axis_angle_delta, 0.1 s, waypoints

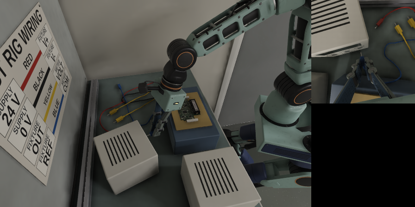R 484 288 914, 22 23 -95, 71 -71 -1, 11. Base. Camera 344 666 1447, 24 -66 -71, -95 -30 -4

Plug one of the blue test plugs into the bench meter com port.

position: 0.0 0.1 -0.4; rotation: 0.33 -0.33 -0.88 0.1; gripper: 0.0
base: 0.0 0.0 0.0
